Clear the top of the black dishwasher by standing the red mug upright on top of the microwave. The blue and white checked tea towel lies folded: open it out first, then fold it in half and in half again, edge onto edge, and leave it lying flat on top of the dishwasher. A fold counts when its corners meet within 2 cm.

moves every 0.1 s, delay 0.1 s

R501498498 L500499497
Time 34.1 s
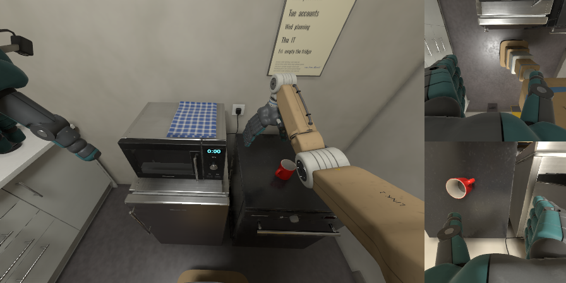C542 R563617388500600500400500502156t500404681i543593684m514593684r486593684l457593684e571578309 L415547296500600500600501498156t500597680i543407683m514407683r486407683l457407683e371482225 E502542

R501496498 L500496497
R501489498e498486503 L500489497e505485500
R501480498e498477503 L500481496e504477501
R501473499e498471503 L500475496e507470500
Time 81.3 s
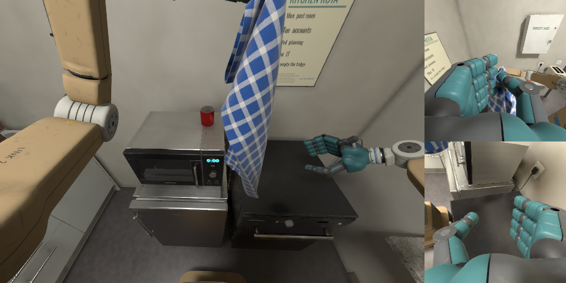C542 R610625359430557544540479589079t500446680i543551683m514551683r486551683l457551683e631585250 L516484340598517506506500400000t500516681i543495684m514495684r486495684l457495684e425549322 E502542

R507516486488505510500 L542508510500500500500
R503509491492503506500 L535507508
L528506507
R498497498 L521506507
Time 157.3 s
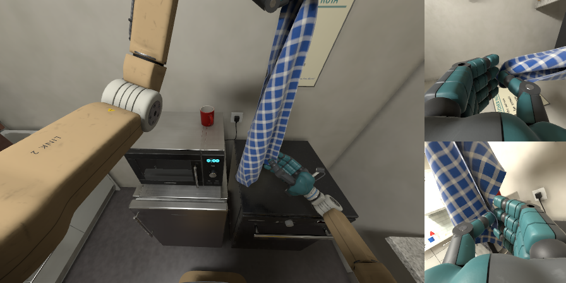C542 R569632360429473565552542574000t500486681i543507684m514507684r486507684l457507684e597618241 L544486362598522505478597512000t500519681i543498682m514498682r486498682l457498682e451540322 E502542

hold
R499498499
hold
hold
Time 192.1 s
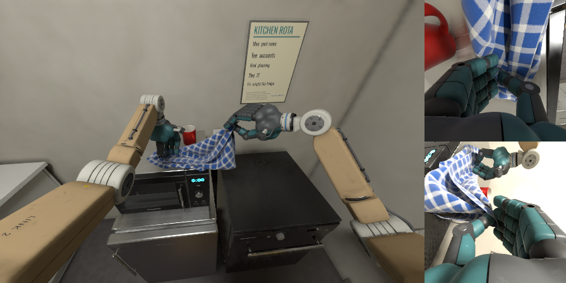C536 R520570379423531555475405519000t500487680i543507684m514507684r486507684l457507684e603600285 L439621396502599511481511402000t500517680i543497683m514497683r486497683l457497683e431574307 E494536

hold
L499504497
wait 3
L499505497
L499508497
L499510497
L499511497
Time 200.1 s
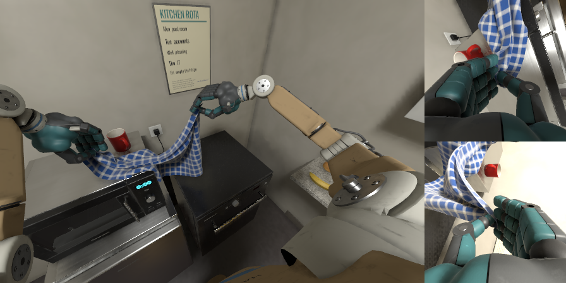C540 R484569395410538523463408510000t500487681i543507684m514507684r486507684l457507684e599573325 L383591350505589546507545411000t500516680i543497683m514497683r486496683l457497683e396585258 E469539

R542500525499507497500 L533470502508505495500
R542500526499507497500 L534472504508505495500
R541500528500507497500 L534476507509504495500
R540500529500507497500 L533480509509504495500
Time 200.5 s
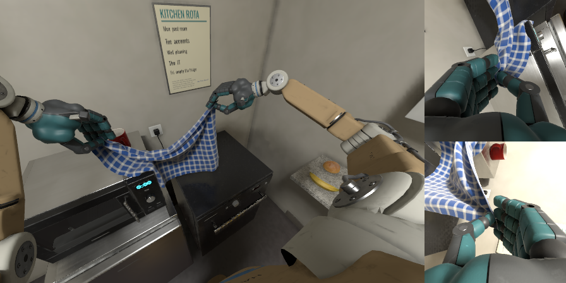C540 R502570408415542531461409516000t500487681i543507684m514507684r486507684l457507684e607563322 L396578352513582555505555417000t500516680i543497683m514497683r486496683l457497683e398584260 E469539

R540499528499507496500 L531484510508504495500
R539498527499507496500 L531487512508504495500
R538498528500509498500 L530491515506503495500
R538498529500510499500 L531493518504501494500
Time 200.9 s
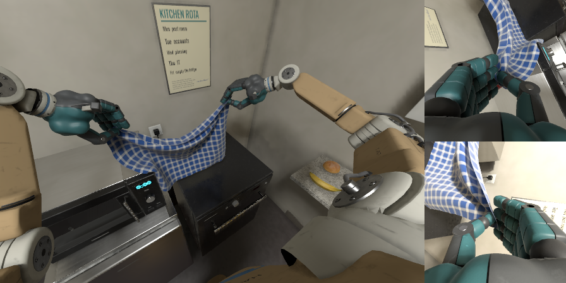C540 R519571421420547538458412521000t500487681i543507684m514507684r486507684l457507684e609558322 L410571357522574564505565424000t500516680i543497683m514497683r486496683l457497683e404586262 E469539

R538498531500511499500 L532494522503500494500
R536498532500511498500 L533495525503500495500
R533498533500511498500 L530495525503500495500
R530497533500511499500 L526495524503500495500
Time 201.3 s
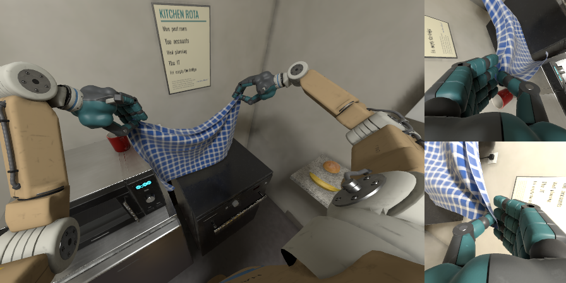C540 R535571436427548549460412527000t500487681i543507684m514507684r486507684l457507684e606557324 L424570368528569567509567427000t500516680i543497683m514497683r486496683l457497683e414585268 E469539

R524498530500511499500 L518497520503500495500
R518498528500511499500 L510498518503500495500
R511499527501511499500 L500500518503500495500
R505500528502512500500 L492502520503501496500
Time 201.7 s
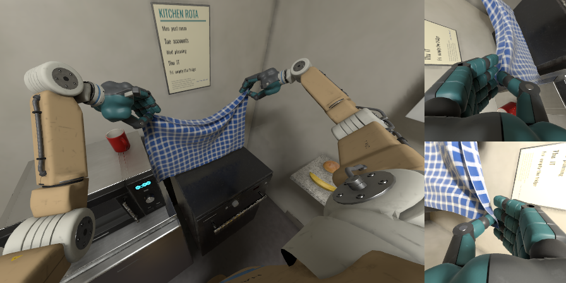C540 R546571450436549558464413534000t500487681i543507684m514507684r486507684l457507684e599557330 L432569378533565569514569429000t500516680i543497683m514497683r486496683l457497683e419583272 E469539

R500503531503513501500 L485505526502501496500
R497504533503513501500 L481508531502501496500
R494506533503513501500 L479509534502501496500
R493506531503513501500 L478510533502501496500
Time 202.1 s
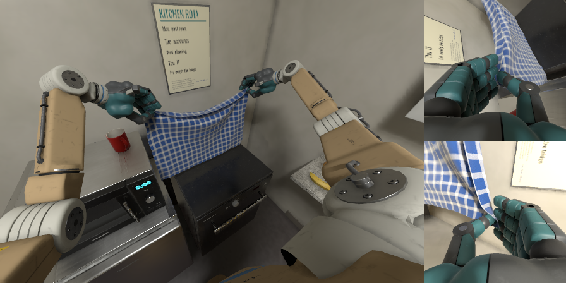C540 R548573465446547570471412537000t500487681i543507684m514507684r486507684l457507684e588560337 L428572390538561569517569430000t500516680i543497683m514497683r486496683l457497683e415576274 E469539

R494504525503513501500 L480507528503501496500
R495501517502512501500 L484505520503500497500
R497499506502508500500 L490501508
R499496499
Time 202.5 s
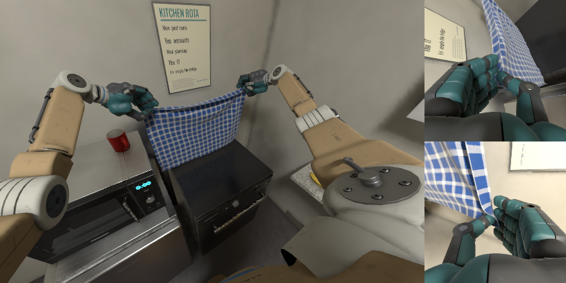C540 R546576477458545579480411540000t500487681i543507684m514507684r486507684l457507684e578561341 L421576403544557569519570431000t500516680i543497683m514496683r486496683l457497683e412561277 E469539

hold
hold
R499497496
hold
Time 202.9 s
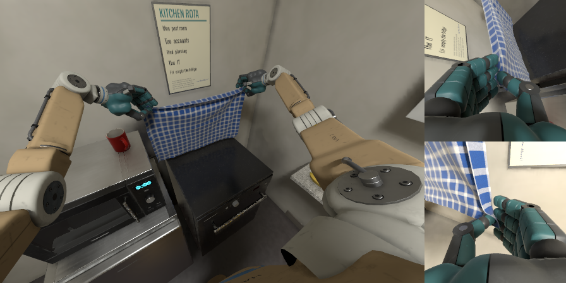C540 R546576479460544581480410539000t500487681i543507684m514507684r486507684l457507684e577561342 L420576404543557570520570432000t500516680i543497683m514496683r486496683l457497683e412561278 E469539

L500498496
R500497495
hold
hold
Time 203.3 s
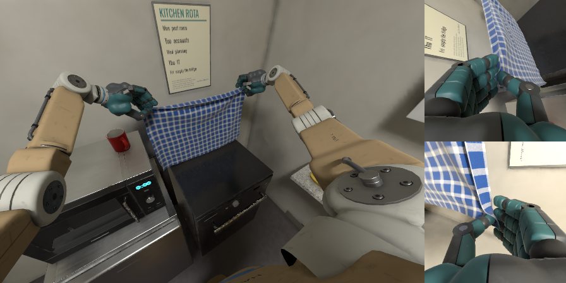C540 R546576479460544581480410539000t500487681i543507684m514507684r486507684l457507684e577561341 L420576404543557570520570432000t500516680i543497683m514496683r486496683l457497683e412560278 E469539

hold
hold
hold
hold
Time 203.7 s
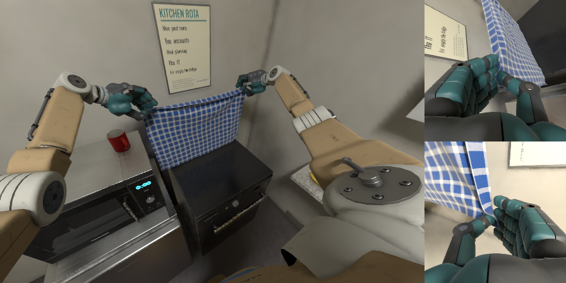C540 R546576479460544581480410539000t500487681i543507684m514507684r486507684l457507684e577561341 L420576404543557570520570432000t500516680i543497683m514496683r486496683l457497683e412561278 E469539

hold
hold
hold
hold
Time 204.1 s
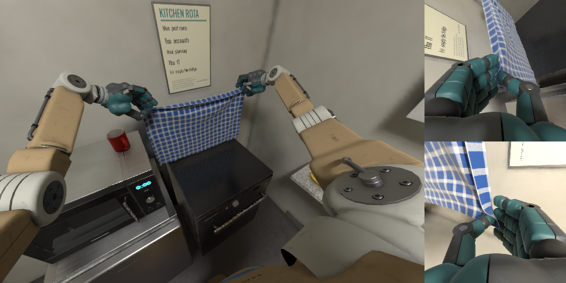C540 R546576479460544581480410539000t500487681i543507684m514507684r486507684l457507684e577561341 L420576404543557570520570432000t500516680i543497683m514496683r486496683l457497683e412561278 E469539

hold
hold
hold
hold
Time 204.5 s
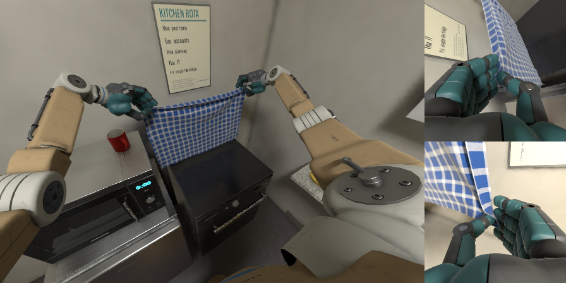C540 R546576479460544581480410539000t500487681i543507684m514507684r486507684l457507684e577561341 L420576404543557570520570432000t500516680i543497683m514496683r486496683l457497683e412561278 E469539

hold
hold
hold
hold
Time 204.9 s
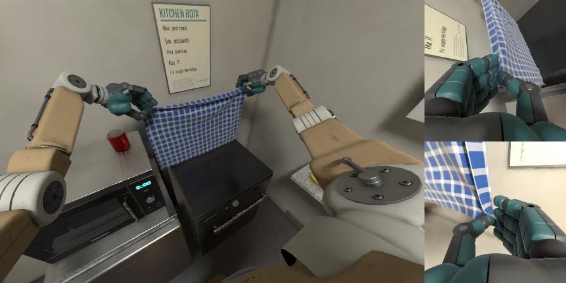C540 R546576479460544581480410539000t500487681i543507684m514507684r486507684l457507684e577561341 L420576404543557570520570432000t500516680i543497683m514496683r486496683l457497683e412561278 E469539

hold
hold
hold
hold
